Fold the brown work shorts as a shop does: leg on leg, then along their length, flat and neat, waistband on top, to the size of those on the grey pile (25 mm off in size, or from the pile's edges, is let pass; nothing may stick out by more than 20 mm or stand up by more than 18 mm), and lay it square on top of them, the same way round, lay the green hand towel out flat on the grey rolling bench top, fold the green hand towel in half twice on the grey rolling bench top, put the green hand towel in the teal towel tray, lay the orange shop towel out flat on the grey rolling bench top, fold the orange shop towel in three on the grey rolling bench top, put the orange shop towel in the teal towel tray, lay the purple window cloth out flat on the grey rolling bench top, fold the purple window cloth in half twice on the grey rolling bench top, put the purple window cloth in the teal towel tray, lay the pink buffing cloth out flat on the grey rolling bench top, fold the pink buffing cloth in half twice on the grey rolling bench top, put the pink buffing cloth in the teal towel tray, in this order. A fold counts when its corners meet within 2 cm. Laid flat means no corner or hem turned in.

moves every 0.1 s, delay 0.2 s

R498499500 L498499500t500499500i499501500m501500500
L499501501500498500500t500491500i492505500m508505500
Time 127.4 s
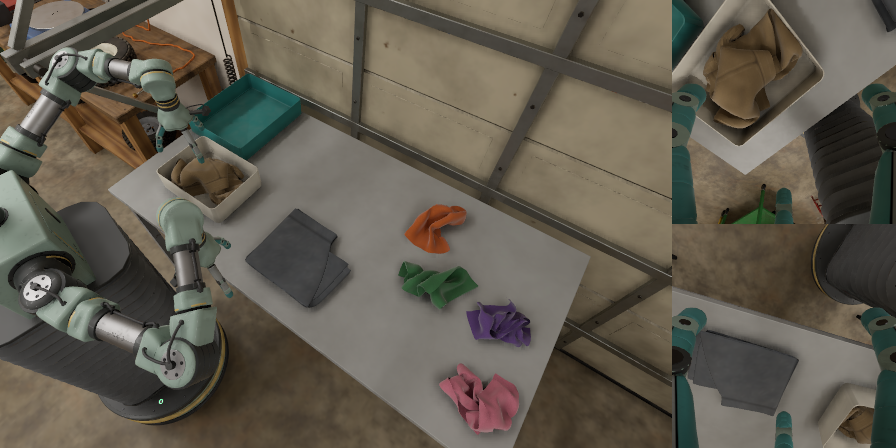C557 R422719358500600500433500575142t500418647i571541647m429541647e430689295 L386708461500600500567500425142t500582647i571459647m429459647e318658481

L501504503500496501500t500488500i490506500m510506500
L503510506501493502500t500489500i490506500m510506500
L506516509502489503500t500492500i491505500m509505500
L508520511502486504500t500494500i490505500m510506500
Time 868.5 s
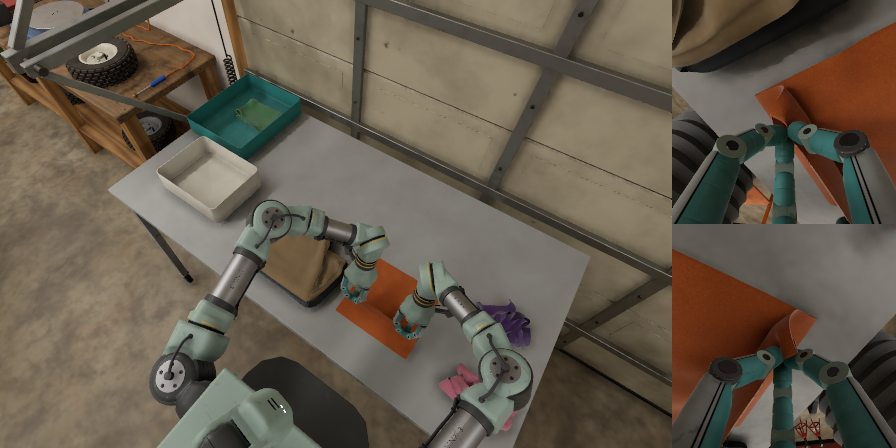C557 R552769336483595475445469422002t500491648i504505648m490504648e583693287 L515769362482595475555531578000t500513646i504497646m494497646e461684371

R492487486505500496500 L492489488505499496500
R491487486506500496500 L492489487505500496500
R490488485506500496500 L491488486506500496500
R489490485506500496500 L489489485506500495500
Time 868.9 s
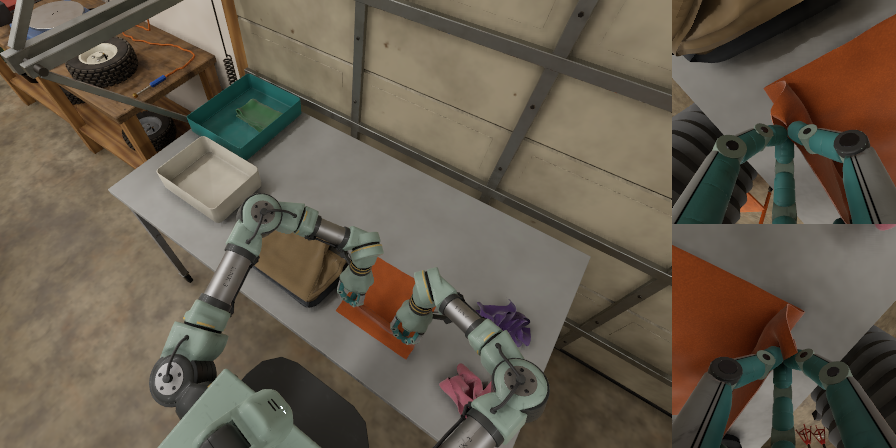C557 R549765331488598482444478420002t500491648i504505648m490504648e587688281 L512765358488598482556522580000t500513646i504497646m494497646e455677371

R489492485506500496500 L488490485507500495500
R488495484507500495500 L488494484507500495500
R489499483507500495500 L488498483507500495500
R490504484507500495500 L488503483507500495500
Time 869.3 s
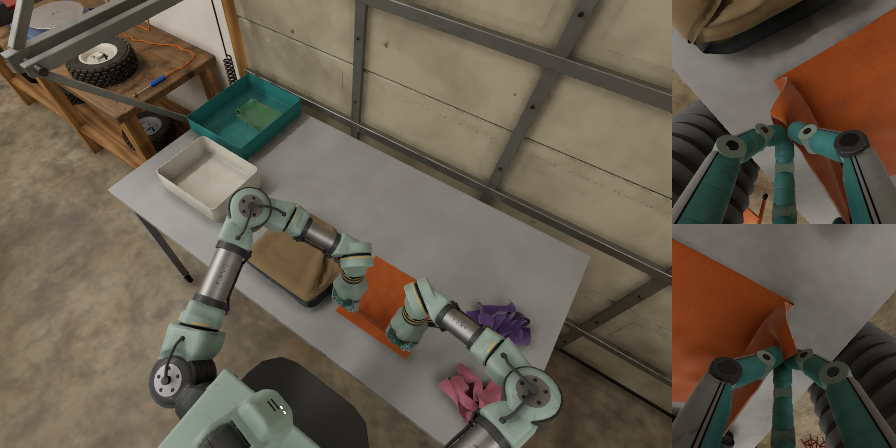C557 R546762326493599490443488419002t500491648i504505648m490504648e590685276 L509762353494599490557512581000t500513646i504497646m494497646e451672372

R491507485507500495500 L489507484506500495500
R491510486507500495500e502502498 L490510486506500495500
R491511486506500495500 L491511487506500495500
R491512487505500496500 L491511487506500496500
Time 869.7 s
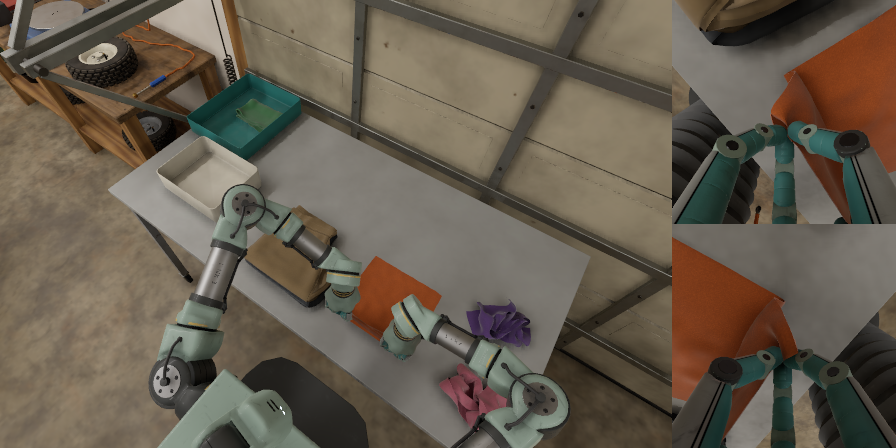C557 R542764320499600499443499418002t500491648i504505648m490504648e591686274 L505764347500600499558501582000t500513646i504497646m494497646e449671372

R491512487504500497500 L491511487505500497500
R492511487504500497500 L492511488504500498500
R493509489503500498500 L493510489503500498500
R494507491503500498500 L494508491502500498500
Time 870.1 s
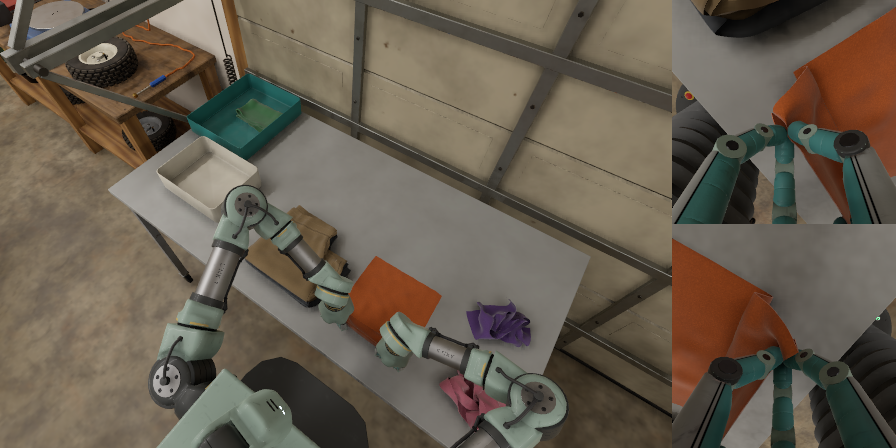C557 R540769316504600505443507418002t500491647i504505648m490504648e591687275 L502769343504600506557493582000t500513646i504497646m494497646e450672372

R495505493 L495505493502500498500
hold
R498500498
hold
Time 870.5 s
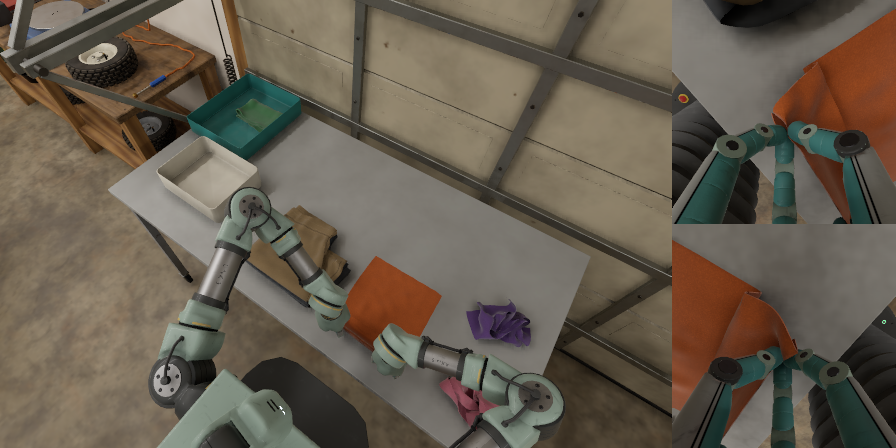C557 R538772314506600508443510418002t500491647i504505648m490504648e591689275 L501771341506599508557490581000t500513646i504497646m494497646e451674372

hold
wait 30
R500496500 L500497501
R501494502499500500500 L501495502499500501500
R503491505498500501500 L503492505498500502500
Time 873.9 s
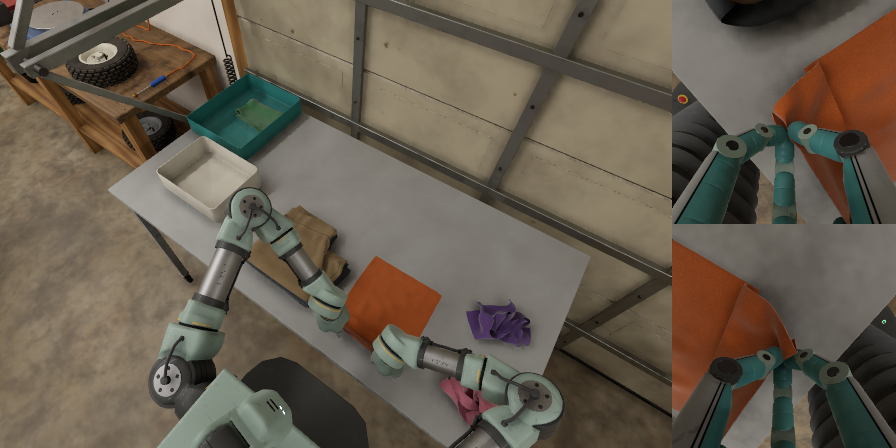C557 R538772314506600508443510418002t500491647i504505648m490504648e591689275 L501771341506599508557490581000t500513646i504497646m494497646e451674372

R504489507498500502500 L504490506497500502500
R506487509497501502500 L506488508497500502500
R507485510497501502500 L507487508497500503500
R508485511496500502500 L508487509496500503500
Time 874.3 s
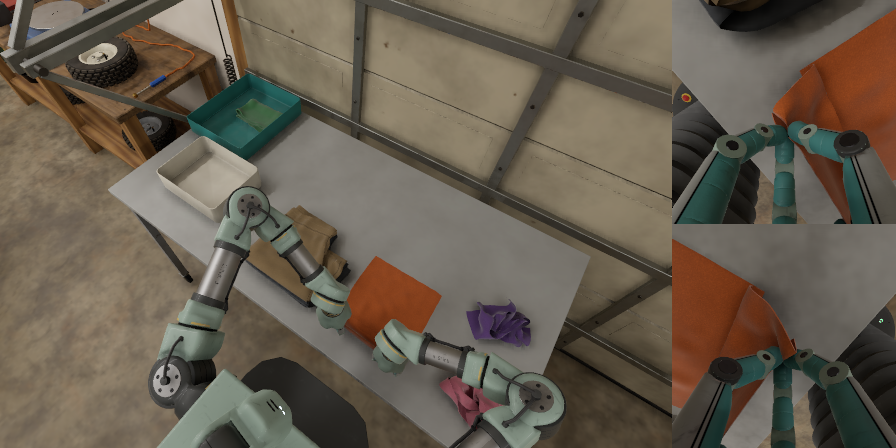C557 R539769315504600506443507418002t500491647i504505648m490504648e591688275 L502769343504600506558493581000t500513646i504497646m494497646e450672372

R508486512496500503500 L508488511496500503500
R508489513496500504500 L508489512495500503500
R507492514495500504500 L508490513495500504500
R508493514495500504500 L508491514495500504500
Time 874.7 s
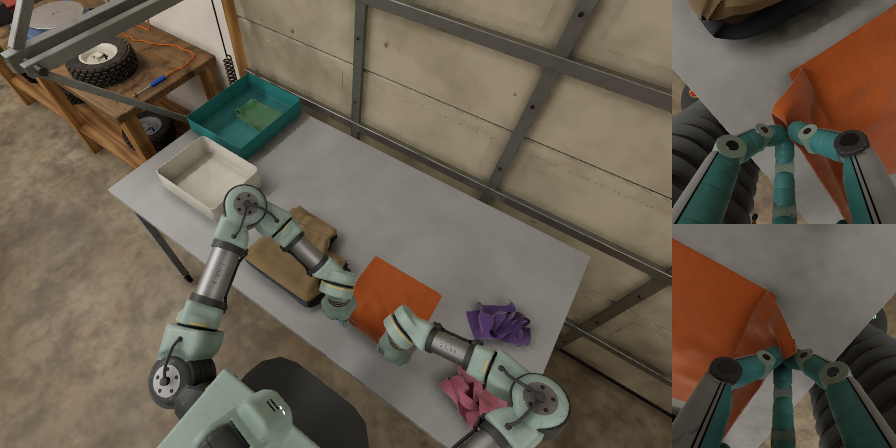C557 R542764320501600501442501418002t500491647i504505648m490504648e591684274 L505765347500600501558499582000t500513646i504497646m494497646e449670371

R508493514495500503500 L508493515495500504500
R509493514495500504500 L508494515495500504500
R509495514495500504500 L508495514495500504500
R510498513494500504500 L509497514495500504500
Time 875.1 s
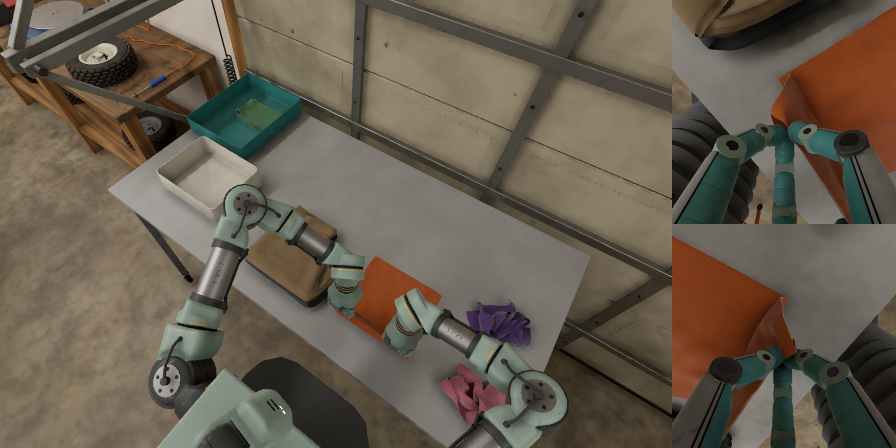C557 R545762325496600495442494419002t500491647i504505648m490504648e590684276 L508762351496600495558507581000t500513646i504497646m494497646e450671371

R510501513495500503500 L510500514495500504500
R510504513495500503500 L510504514495500504500
R510506513495500503500 L509506513495500504500
R510508513495500504500 L509508513495500503500
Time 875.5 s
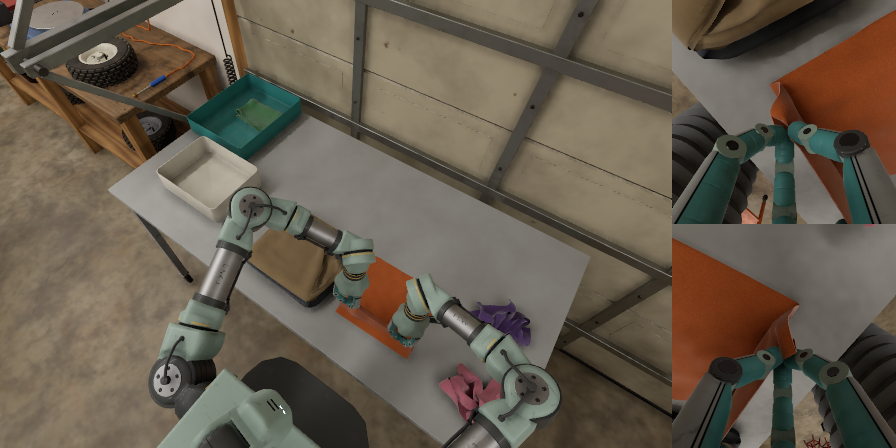C557 R549761331491599487443484419002t500491648i504505648m490504648e587685280 L512762357490599487557516581000t500513646i504497646m494497646e454674371

R509508512496500503500 L509510513495500503500
R508509512496500503500 L508511513496500503500
R507510511496500503500 L507510513496500503500
R507512510496500503500 L507509512496500503500
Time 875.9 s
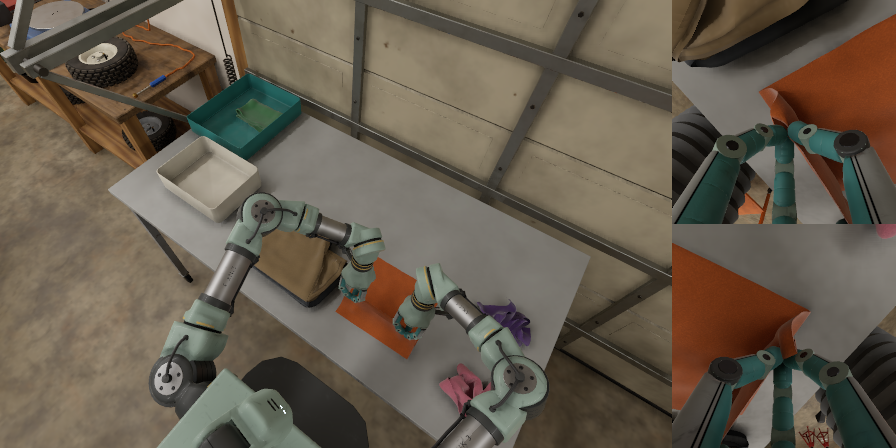C557 R552764336487597481444477421002t500491648i504505648m490504648e585688284 L515765363486597480556524579000t500513646i504497646m494497646e459679371

R507512510496500503500 L506509511496500503500
R507513510496500502500 L506511510497500503500
R507512510496500502500 L505512509497500502500
R506513510497500502500 L506513509497500502500
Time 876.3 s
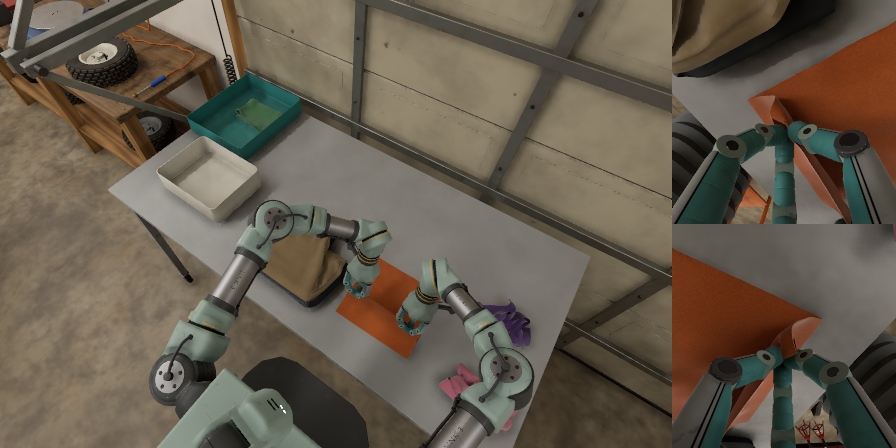C557 R555769340483595475445470422002t500491648i504505648m490504648e581693289 L518769367482595475555531578000t500513646i504497646m494497646e465685369

R505512509497500502500 L507514507497500502500
R505512507498500502500 L506513506498500502500
R504510505 L504513504
R503508503 L502510503499500501500
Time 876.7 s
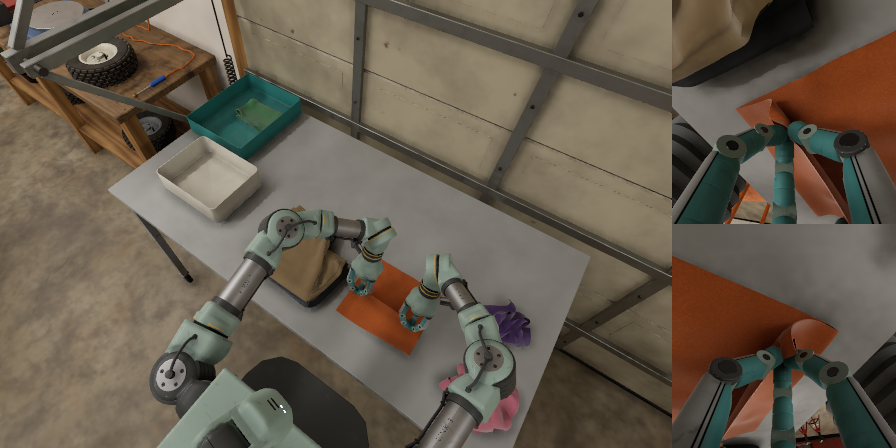C557 R557774344480594471446465424001t500491648i504505648m490504648e576697294 L520774370479593471554536576000t500513646i504497646m495497646e471692367

R501506502500500500500 L501507501
L500503500
hold
L499499499
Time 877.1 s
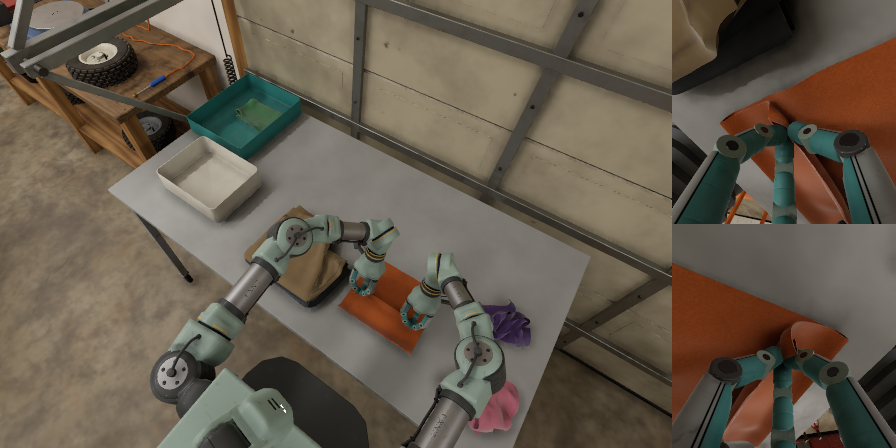C557 R559777345479593470446463424001t500491648i504505648m490504648e574700295 L521778372478593469554538576000t500513646i504497646m495497646e473695366

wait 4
R499499498499500500500
hold
hold
hold
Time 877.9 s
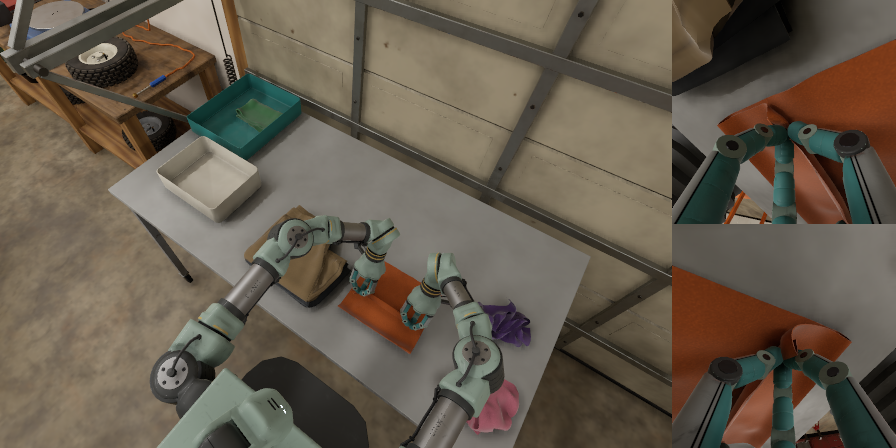C557 R559778345479593470446463424001t500491648i504505648m490504648e574700296 L521778372478593470554537576000t500513646i504497646m495497646e473695366

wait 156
R498498497 L498497498
R498497496 L498496497
R497496495 L497494496
R496496494 L496494495
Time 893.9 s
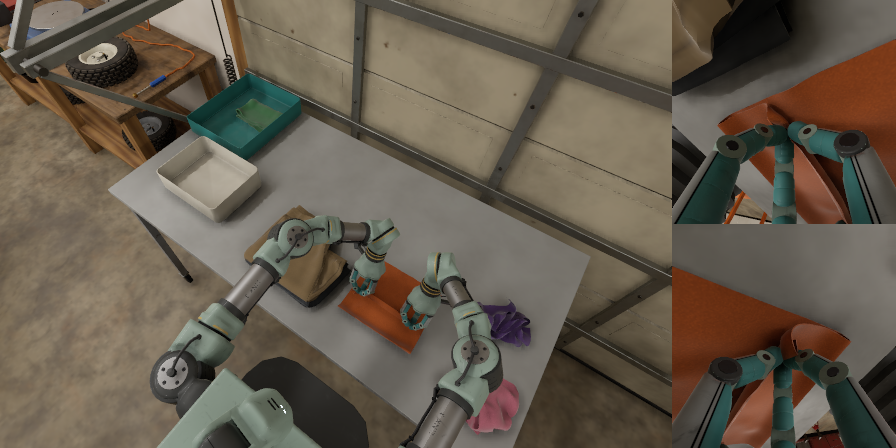C557 R558778345479593469446463424001t500491648i504505648m490504648e574700295 L521778372478593470554537576000t500513646i504497646m495497646e473695366

R495496492500500501500 L494494494
R494497491 L493495492
R494498490 L493496491
R493499490 L493497491
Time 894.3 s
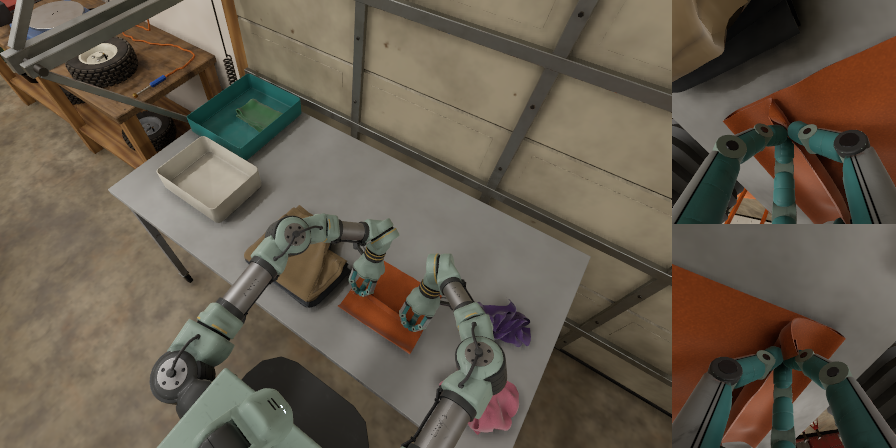C557 R557777343479593469446462424001t500491648i504505648m490504648e576699294 L520777370478593470554537576000t500513646i504497646m495497646e471693367

R494500491 L492498491
R494500492 L493499492
R495500493 L495500493
R496500494 L496500495
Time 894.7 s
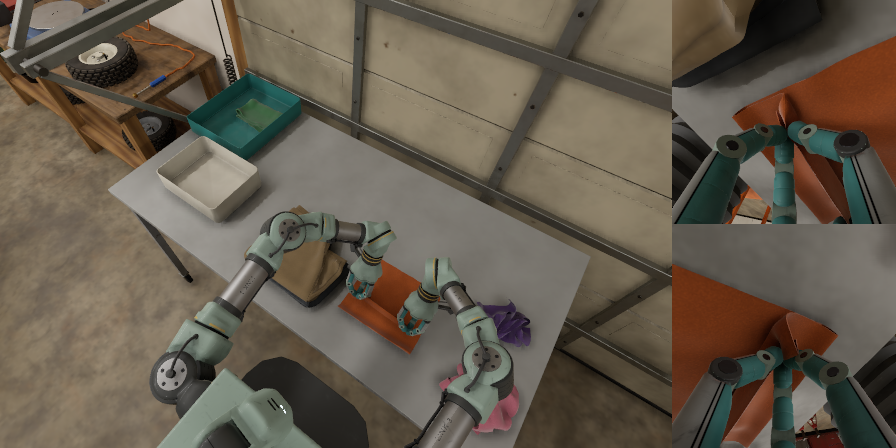C557 R555777340478593469447462424001t500491648i504505648m490504648e578699292 L518776367478593470554537576000t500513646i504497646m495497646e468691369

hold
R499499497
L499499498
hold
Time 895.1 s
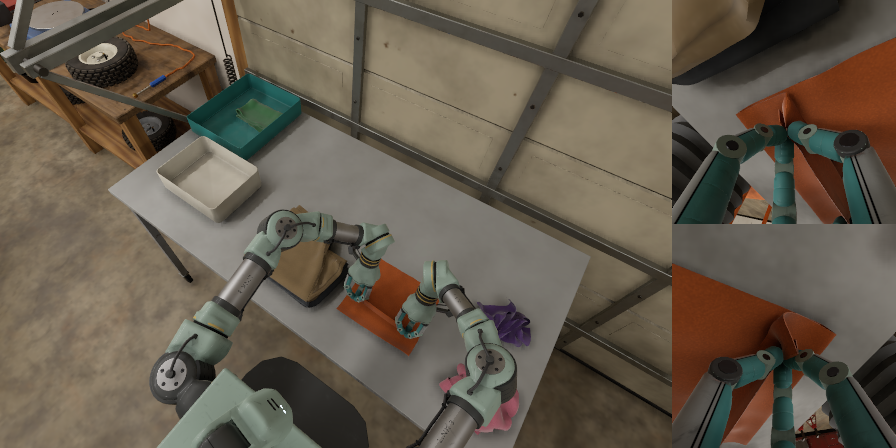C557 R554777339478593469446462424001t500491648i504505648m490504648e579699291 L517776366478593470554537576000t500513646i504497646m495497646e467691369

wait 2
R500499500501500500500 L500499499
R501500501502500499500 L501500500501499499500
R502501502 L501501501502499499500
R502501502503500498500 L501502502503500498500
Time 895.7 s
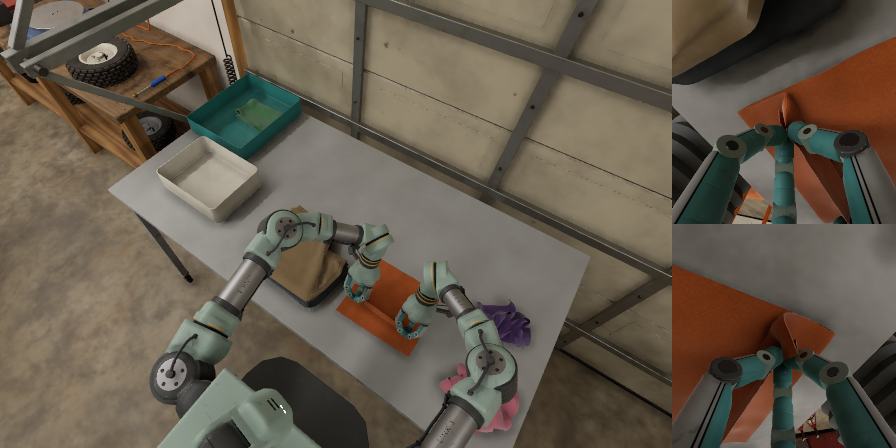C557 R554777339478593470447463424001t500491648i504505648m490504648e579699291 L517777366478593470554537576000t500513646i504497646m495497646e467691369

R502501502503500498500 L501503502503500498500
R502501502504500498500 L502503502503500498500
R502501502503500498500 L502502502502500498500
L501501501
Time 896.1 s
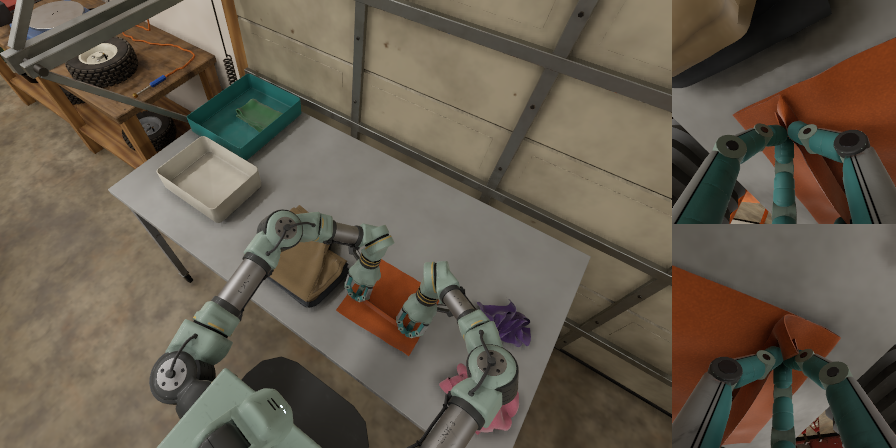C557 R555778340480594473446466423001t500491648i504505648m490504648e580699290 L518778367480594473554534577000t500513646i504497646m495497646e467691369

R500500500 L500500501501500499500
hold
hold
hold
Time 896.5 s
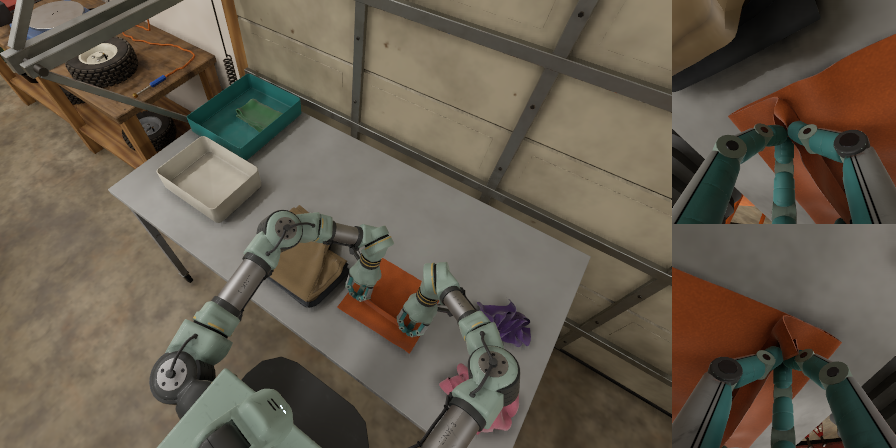C557 R556779341481595475445469422001t500491648i504505648m490504648e580699290 L519779368482595474554532578000t500513646i504497646m495497646e467692369

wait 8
Rt500510495i488491492m513494492 Lt500493497i492505495m508504495
Rt500502497i497495495m506498495 Lt500498498i499501497m501500497
Rt500491499i509503498m495504498 Lt500507500i510494500m490494500
Rt500486499i516507499m488508499 Lt500511500i516491501m485491501
Rt500485500i517508500m486509500 Lt500512501i517491502m485491502
Rt500492500i511506500m491506500 Lt500506500i510495501m491495501
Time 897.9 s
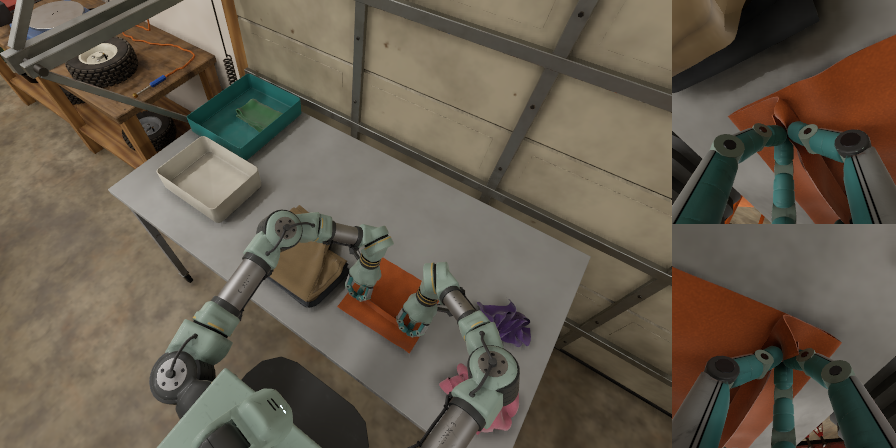C557 R556779341481595475445469422006t500487646i507505646m490505646e580699290 L519779368482595474554531578008t500516646i508495645m491495645e467692369

Ri505502500m496502500 Lt500502500
hold
hold
hold
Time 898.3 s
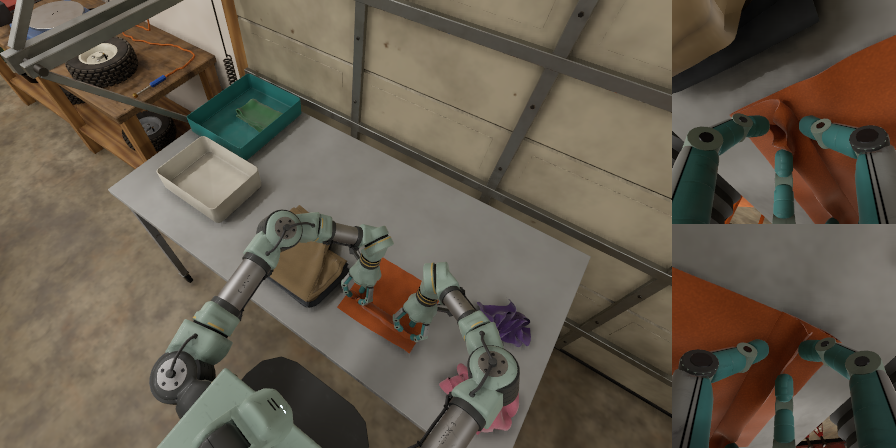C557 R556779341481595475445469422033t500476646i521512646m479512646e580699290 L519779368482595474554531578033t500525646i521488646m479488646e467692369

R500498499501500499500
L499499499501500499500
R500498499502500498500 L499499499502500498500
R499499499503500498500 L499499499503500498500
R499499500504500497500 L499498499504500497500
R500499500504500497500 L499499500505500497500
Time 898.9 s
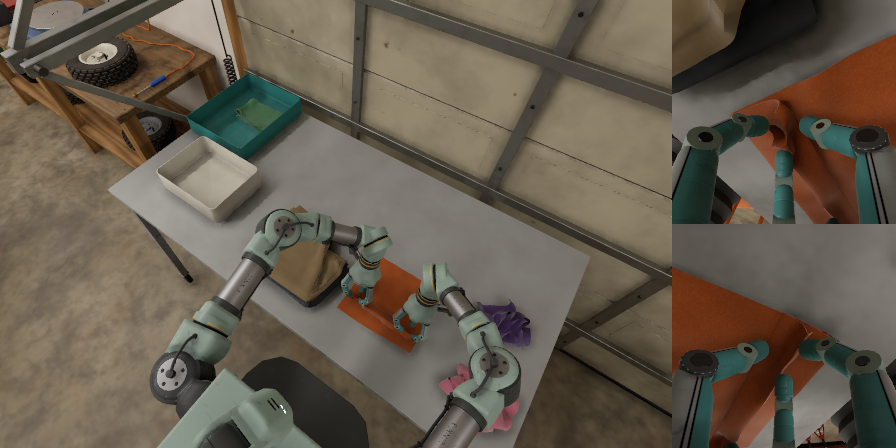C557 R556779341483596477445472422033t500476646i521512646m479512646e581698289 L519779368483596476555529578033t500525646i521488646m479488646e466691370

R500499500505500496500 L499499500505500496500e497494501
R500499499505500496500 L499499500505500497500
R500499499505500496500 L499498500505500496500
R500500499505500497500 L499499499505500497500
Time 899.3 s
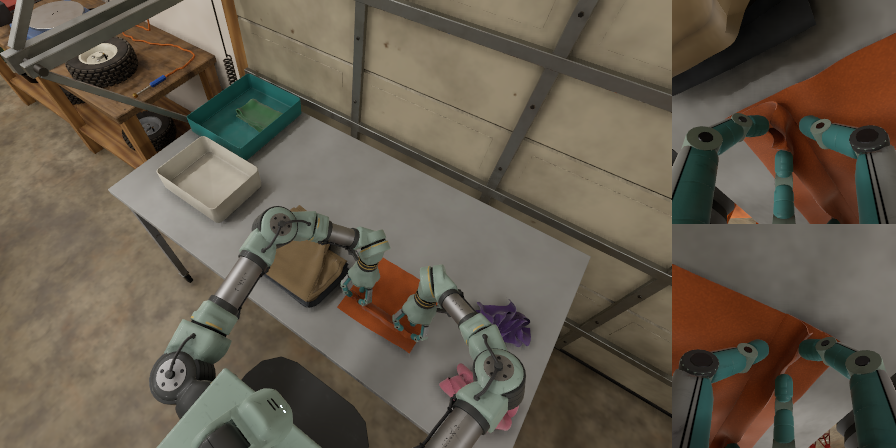C557 R557779342488598483444479420033t500476646i521512646m479512646e582697288 L519779369487598482556522580033t500525646i521488646m479488646e464688370

R500499499504500497500 L499499499505500497500
R500499499503500498500 L500499499504500497500
R500499499502500498500
hold
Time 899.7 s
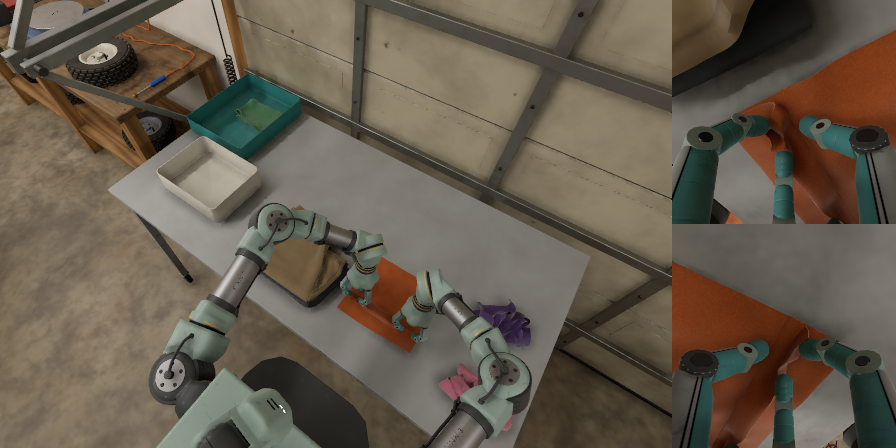C557 R557779342491599487443484419033t500476646i521512646m479512646e583697286 L519779369490599487557516581033t500525646i521488646m479488646e463687371

hold
Lt500505500
Lt500507501
Lt500507501
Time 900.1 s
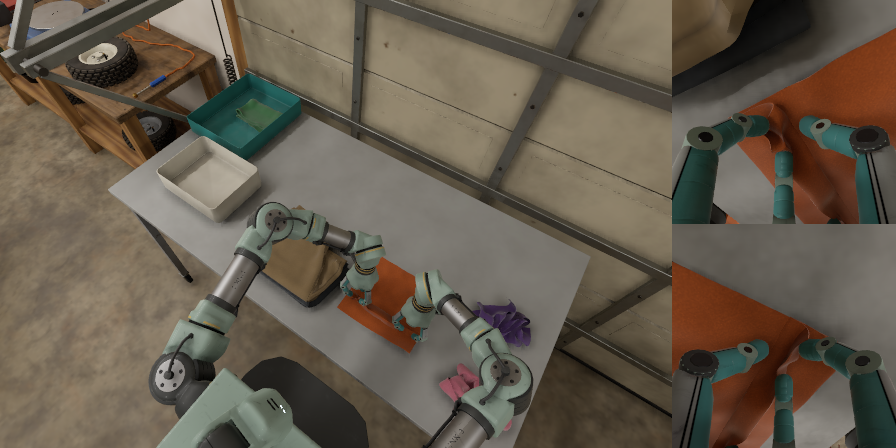C557 R557779342492599489443486419033t500476646i521512646m479512646e584697286 L519779369492599489557514581033t500525646i521488646m479488646e462686371

Lt500508501
Lt500508501
Lt500508501
Lt500508501
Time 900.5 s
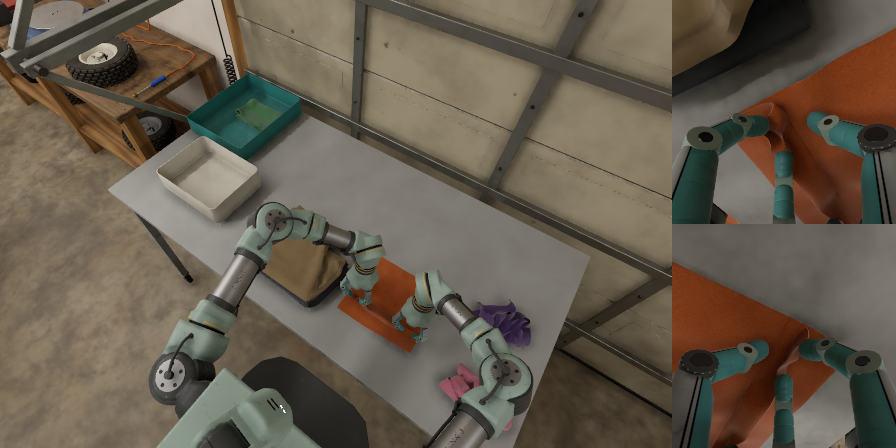C557 R557779342492599489443486419033t500476646i521512646m479512646e584697286 L519779369492599489557514581040t500535648i521488646m479488646e462686371

Lt500508500
Lt500508500
Lt500508500
Lt500508500
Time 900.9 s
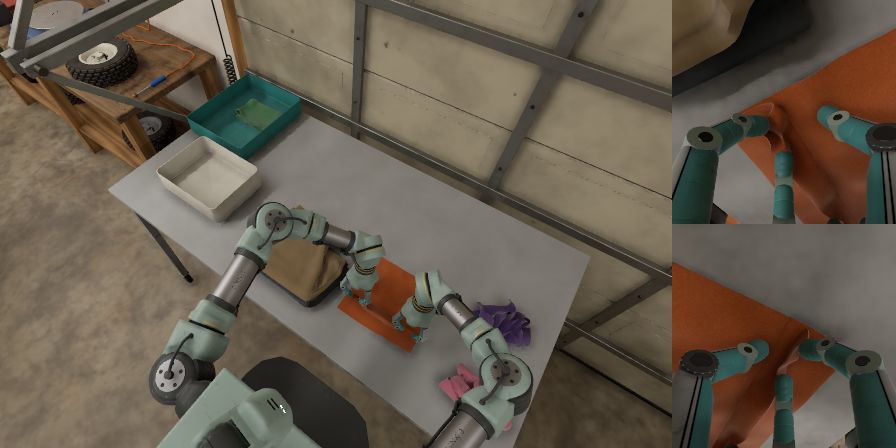C557 R557779342492599489443486419033t500476646i521512646m479512646e584697286 L519779369492599489557514581046t500545648i521488646m479488646e462686371

Lt500508500
Lt500508499
Lt500508499
Rt500496499 Lt500508499
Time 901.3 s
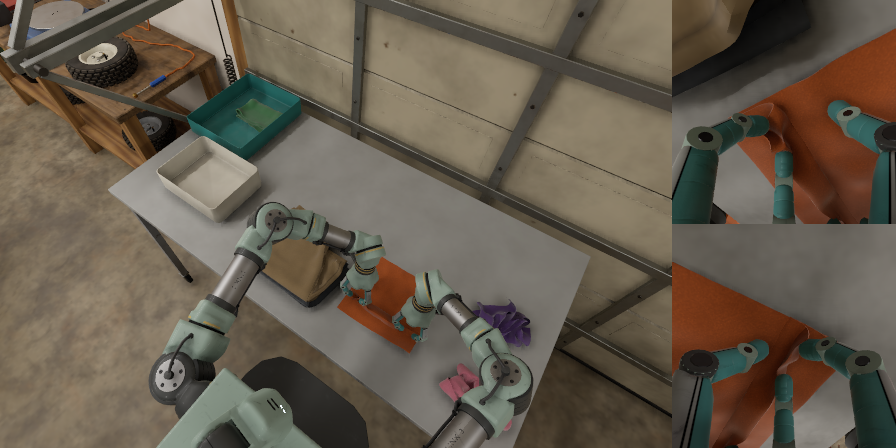C557 R557779342492599489443486419033t500476646i521512646m479512646e584697286 L519779369492599489557514581053t500555648i521488646m479488646e462686371

Rt500493501 Lt500507499
Rt500493501 Lt500506499
Rt500493501
Rt500492501
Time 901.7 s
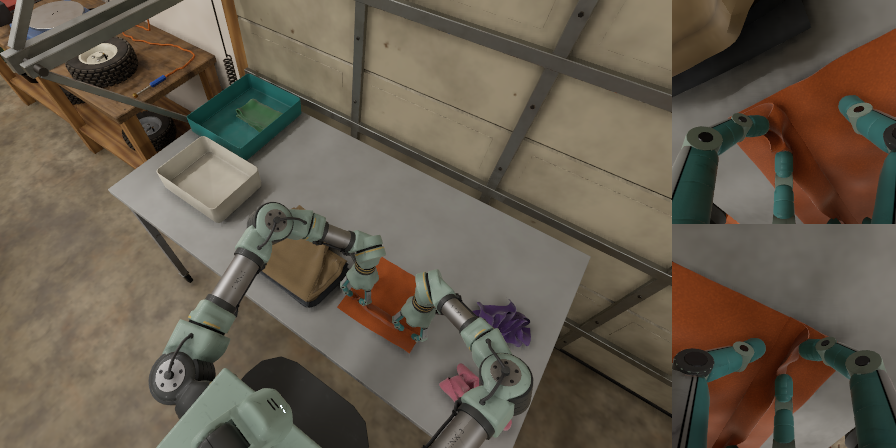C557 R557779342492599489443486419036t500471647i521512646m479512646e584697286 L519779369492599489557514581058t500563647i521488646m479488646e462686371

Rt500492501
Rt500492501
Rt500492500
Rt500492500
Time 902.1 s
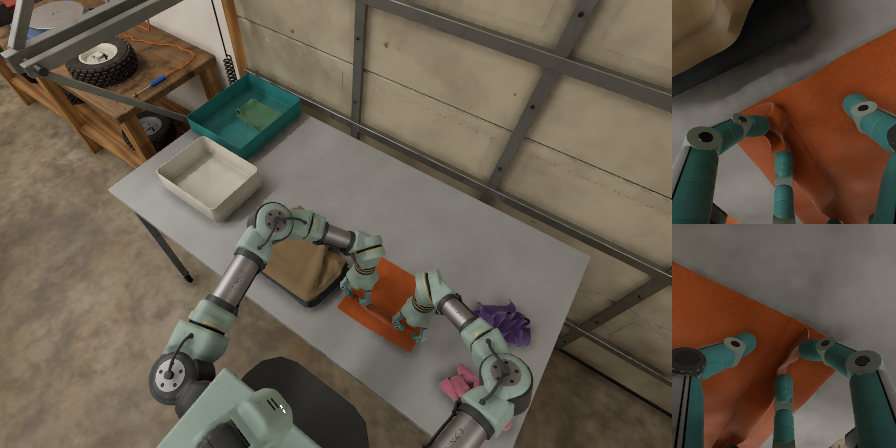C557 R557779342492599489443486419042t500462648i521512646m479512646e584697286 L519779369492599489557514581060t500566646i521488646m479488646e462686371

Rt500492500
Rt500492500
Rt500492500
Rt500492499
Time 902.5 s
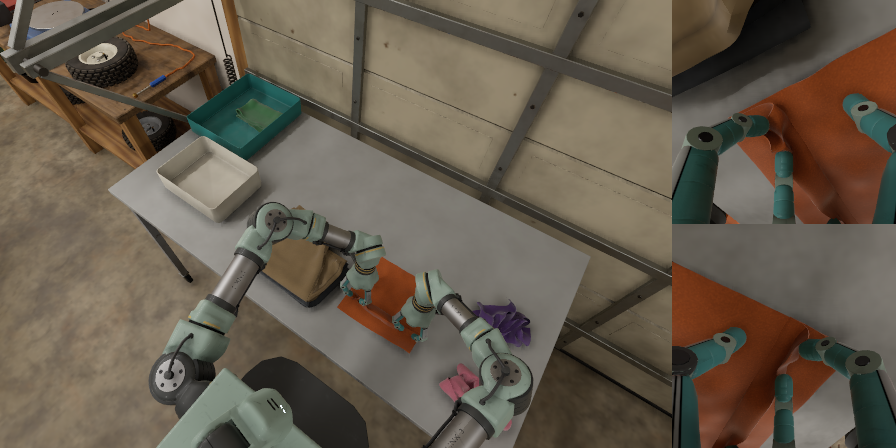C557 R557779342492599489443486419049t500451648i521512646m479512646e584697286 L519779369492599489557514581060t500566646i521488646m479488646e462686371

Rt500492499
Rt500492499
R499499499501500499500t500493499 L498498499501500499500
R498498498503500498500t500495499 L497498498503500499500
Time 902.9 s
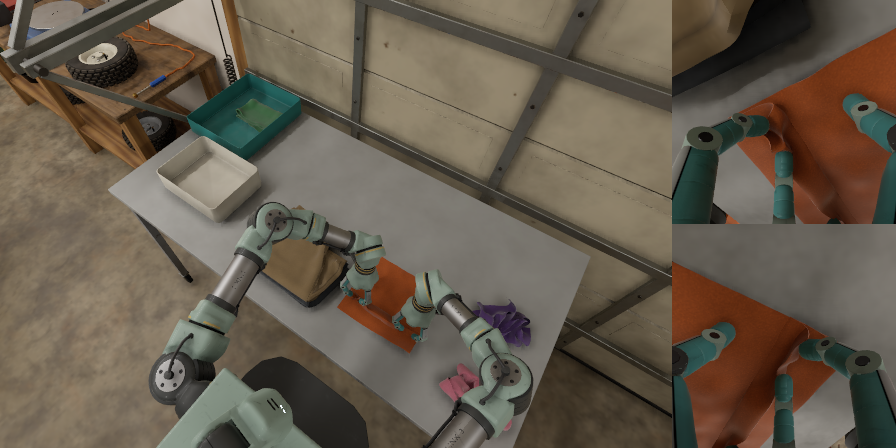C557 R557779342492599489443486419056t500441647i521512646m479512646e584697286 L519779369492599489557514581060t500566646i521488646m479488646e462686371

R497497496504500497500t500496500 L496498497504500497500
R496497494505500497500 L495498494505500497500
R496497492506500496500 L494497493507500495500
R496497492508500495500 L493497492508500495500
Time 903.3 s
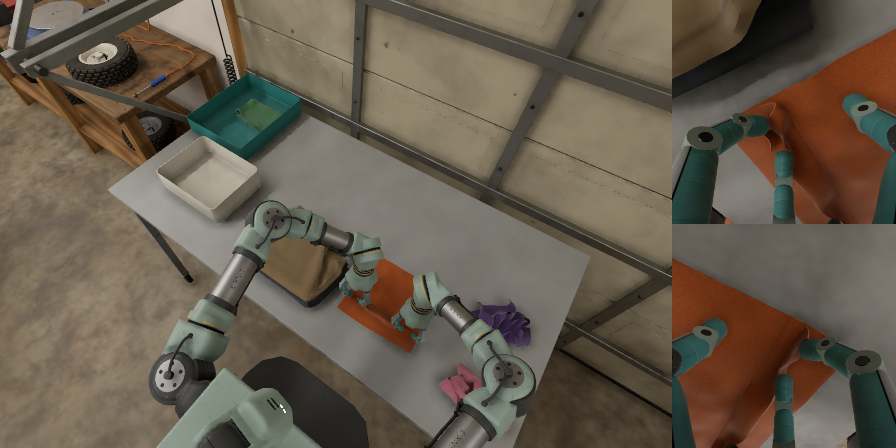C557 R556779341495600493443491419060t500435647i521512646m479512646e585696284 L518779368495600493557509581060t500566646i521488646m479488646e460685372

R495498492509500493500 L493497492509500494500
R495500492509500493500 L493499492509500493500
R495501493510500493500 L495500492510501493500e492499502
R496501494510500493500e503497495 L495502493510500493500
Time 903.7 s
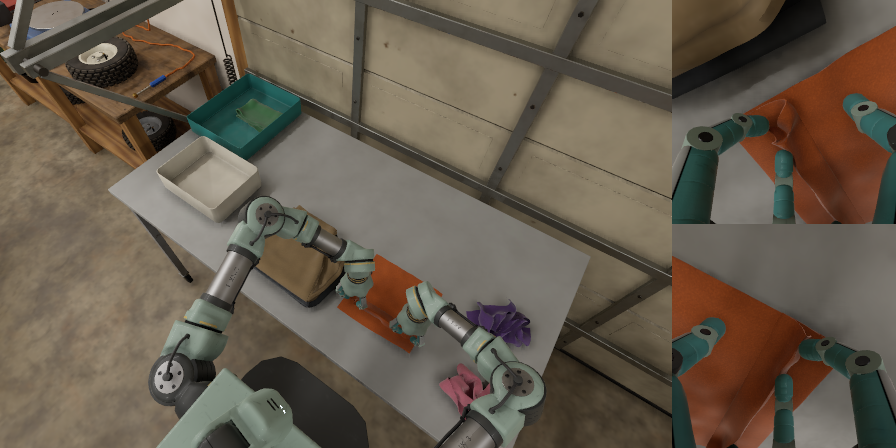C557 R555779339503600503443504418060t500435647i521512646m479512646e588694281 L516778366502600504557496582060t500566646i521488646m479488646e456681372

R497501496510500493500 L498502495509500493500e494507503
R499500499509500493500 L500501499509500493500
R501500502508500495500 L502500502508500494500
R502501504506500496500 L503501505506500495500
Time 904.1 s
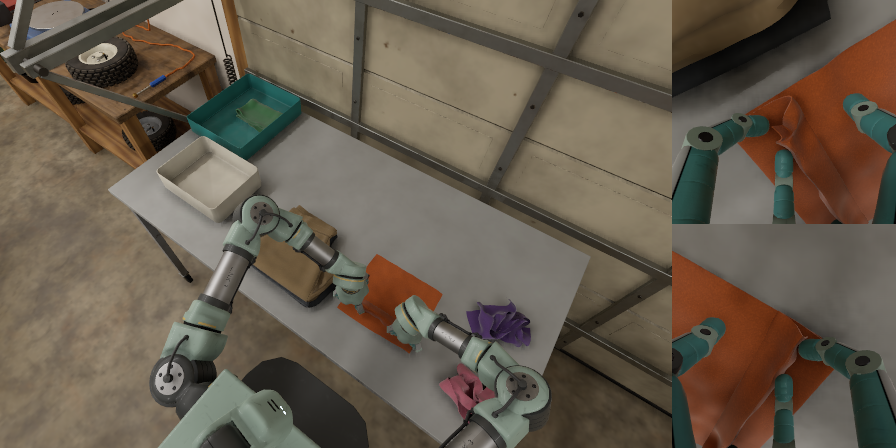C557 R555779338511598516444519420060t500435647i521512646m479512646e589693279 L516779365511598516557481580060t500566646i521488646m479488646e454681373

R503501505504500497500 L504500506504500497500
R503499506 L504499506
R504499506 L504499505
R504499506 L504499505
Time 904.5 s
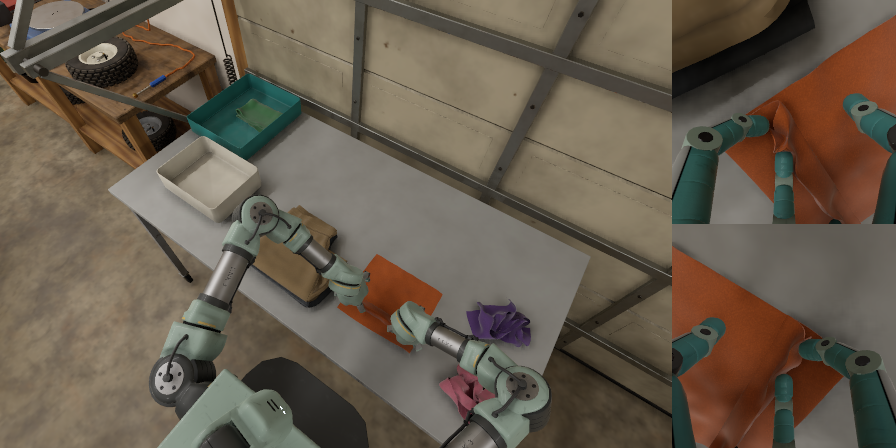C557 R556780340515596521445526421060t500435647i521512646m479512646e589693279 L517780367515596522556474579060t500566646i521488646m479488646e454682373

R505500506 L505499505
R504500505 L504498506
R504499505 L504498505
R504498504 L503498505
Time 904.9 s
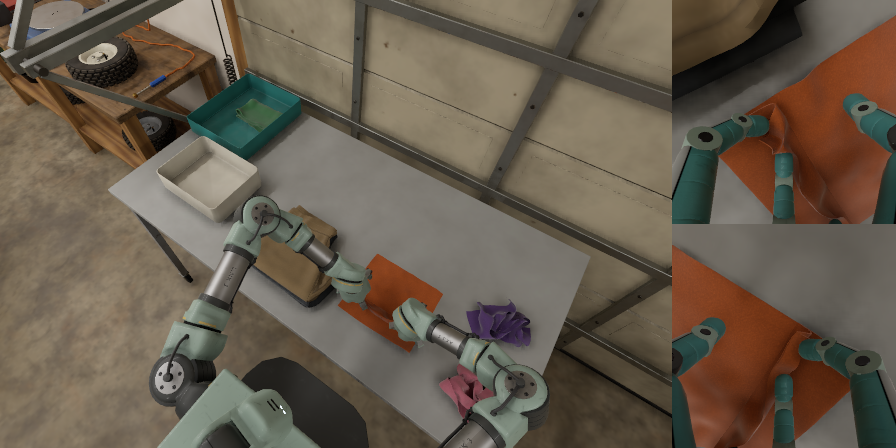C557 R558780342515596522445526421060t500435647i521512646m479512646e589694280 L519780369515597522556474579060t500566646i521488646m479488646e454682373

R503498503 L502498503
R502498502 L501499502
hold
hold
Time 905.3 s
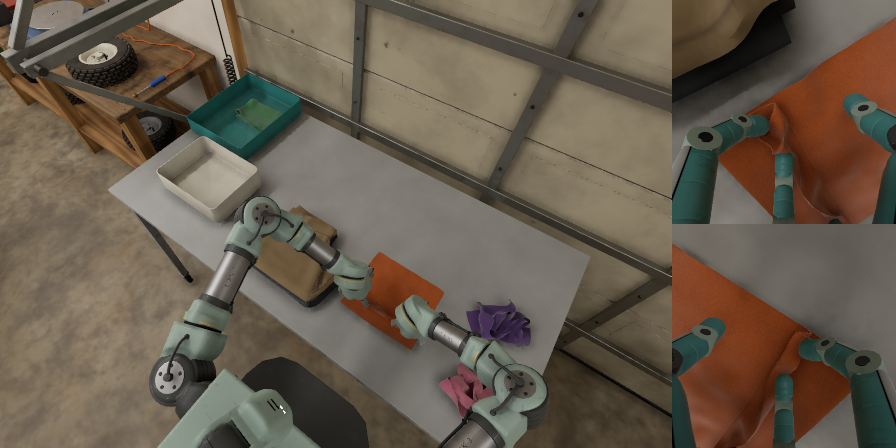C557 R559780344515596522445526421060t500435647i521512646m479512646e588694280 L520780371515597522556474579060t500566646i521488646m479488646e455683373

hold
R498499497499500501500 L498498497499500500500
R497499495 L497498495499500501500
R495497493498500502500 L496497492498500502500
R494496491497500502500 L495497490497500502500
